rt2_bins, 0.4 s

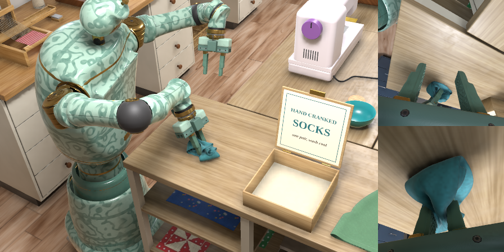R 492 -94 880, 42 -19 -89, 42 91 0, 15. L 445 192 995, 1 -42 -91, 100 3 0, 46. Base. Camera 931 -1200 1945, -31 71 -63, 94 34 -8

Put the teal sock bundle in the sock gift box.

0 128 128 143 128 128 128 229 128 128 128 128 128 128 148 128 128 128
